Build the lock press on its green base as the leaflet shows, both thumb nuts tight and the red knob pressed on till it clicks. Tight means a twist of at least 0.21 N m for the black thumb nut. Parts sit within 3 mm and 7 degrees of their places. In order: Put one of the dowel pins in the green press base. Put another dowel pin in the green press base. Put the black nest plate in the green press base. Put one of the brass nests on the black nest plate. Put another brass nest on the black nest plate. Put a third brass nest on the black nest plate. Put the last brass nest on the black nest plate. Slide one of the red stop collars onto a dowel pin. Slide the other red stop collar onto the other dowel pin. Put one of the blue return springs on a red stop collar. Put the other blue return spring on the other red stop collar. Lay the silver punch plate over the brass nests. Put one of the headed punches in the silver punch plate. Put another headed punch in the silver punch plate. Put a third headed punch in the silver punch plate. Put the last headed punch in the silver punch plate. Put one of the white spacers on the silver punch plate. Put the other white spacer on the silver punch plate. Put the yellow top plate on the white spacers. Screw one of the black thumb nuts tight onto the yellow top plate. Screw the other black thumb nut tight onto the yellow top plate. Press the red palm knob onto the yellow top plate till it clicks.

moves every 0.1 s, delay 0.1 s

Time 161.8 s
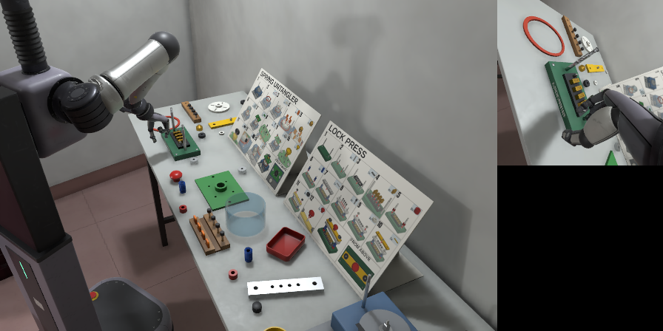C535 R416704587502599488564508576023t512514604i513564605m506536562r492534555e443603542

R510501454501476509500
R516501451502476509500
R519501450502476509500e541496441
R521501449502476509500e539498434
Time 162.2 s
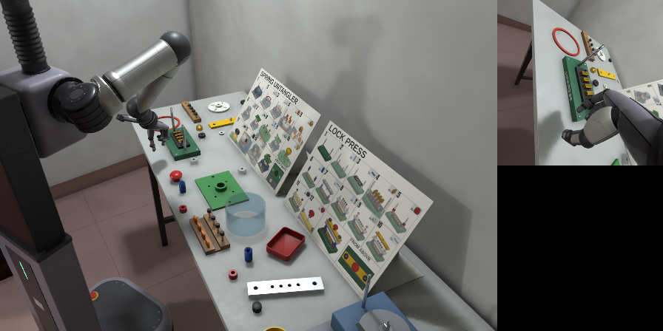C535 R420704571495599489538512592023t512514604i513564605m506536562r492534555e455600528

R521500450501476509500e533498430
R521500450501476509500e526497429
R521501450501476509500e518496430
R521501450502476509500
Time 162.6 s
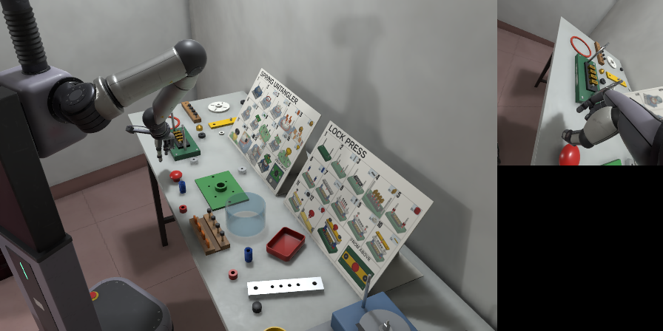C535 R426704557489599488514513598023t512514604i513564605m506536562r492534555e464600505

R521501450502476509500
R521501451502476509500
R521501451501476509500
R521501451501476509500
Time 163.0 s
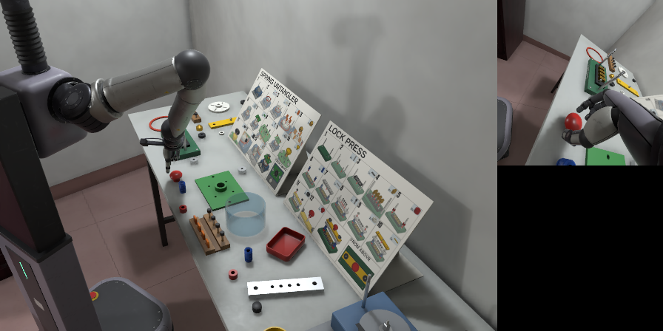C535 R433705541483598487487510599023t512514604i513564605m506536562r492534555e466598486

R521501451501476509500
R522501451501475509500
R522501451501475508500
R523500451501476508500
